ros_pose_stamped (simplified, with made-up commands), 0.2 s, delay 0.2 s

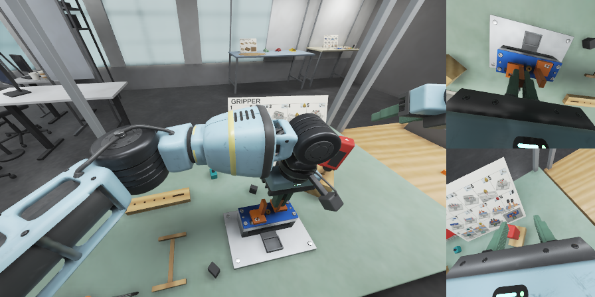R 522 -422 313, 71 -11 -70, -15 -99 0, 54. L 401 -149 129, 0 2 -100, -17 98 2, 9. Base. Head 0 40. Camera 188 0 494, 76 0 -64, 0 -100 0
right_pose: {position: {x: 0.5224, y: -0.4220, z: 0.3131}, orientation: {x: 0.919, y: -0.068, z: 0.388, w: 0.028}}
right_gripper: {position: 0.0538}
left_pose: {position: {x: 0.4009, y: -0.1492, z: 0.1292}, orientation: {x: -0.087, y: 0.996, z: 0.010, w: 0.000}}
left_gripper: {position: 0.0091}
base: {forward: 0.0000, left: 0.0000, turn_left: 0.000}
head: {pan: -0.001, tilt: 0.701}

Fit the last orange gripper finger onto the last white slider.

right_pose: {position: {x: 0.5227, y: -0.4221, z: 0.3127}, orientation: {x: 0.919, y: -0.068, z: 0.388, w: 0.028}}
left_pose: {position: {x: 0.3988, y: -0.1507, z: 0.1260}, orientation: {x: -0.087, y: 0.996, z: 0.011, w: 0.000}}
left_gripper: {position: 0.0000}
base: {forward: -0.0002, left: 0.0000, turn_left: 0.000}
head: {pan: 0.001, tilt: 0.702}
